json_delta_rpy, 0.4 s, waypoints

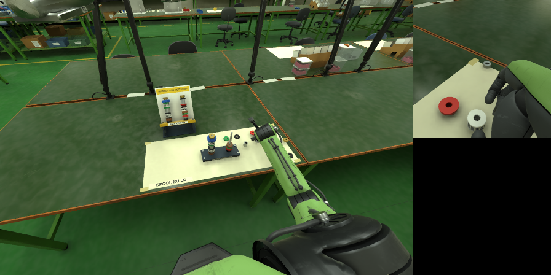R 563 -465 56, 43 7 -90, 16 -99 0, 26, tips 16 19 107, 17 75 108, 6 43 74, -10 40 66. Base. Head -18 48. Camera 125 -25 663, 64 -21 -74, -31 -95 0

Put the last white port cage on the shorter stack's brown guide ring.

{"arm": {"position": {"x": 4.5, "y": -21.2, "z": -30.0}, "rotation": {"roll": 0.0, "pitch": -0.2, "yaw": 0.5}, "grip": 0.25, "thumb": {"thumb_x": 0.0, "thumb_y": 0.9, "thumb_z": 0.0}, "index": {"index_x": 0.0, "index_y": -0.9, "index_z": 0.0}, "middle": {"middle_x": 0.0, "middle_y": 0.0, "middle_z": 0.1}, "ring": {"ring_x": 0.0, "ring_y": -0.4, "ring_z": -0.6}}, "head": {"pan": 0.1, "tilt": -0.1}}
